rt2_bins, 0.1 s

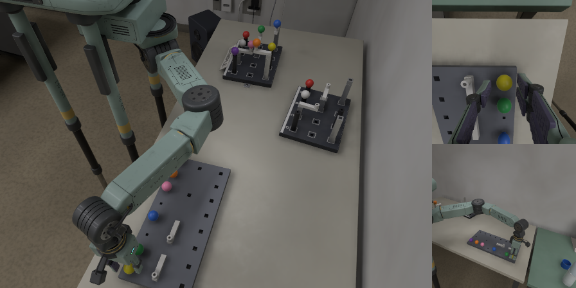R 369 -614 61, 0 0 -100, -100 0 0, 44. Base. Camera 667 -815 876, -19 60 -78, 96 28 -1

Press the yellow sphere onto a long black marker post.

0 128 128 128 128 128 128 161 128 128 128
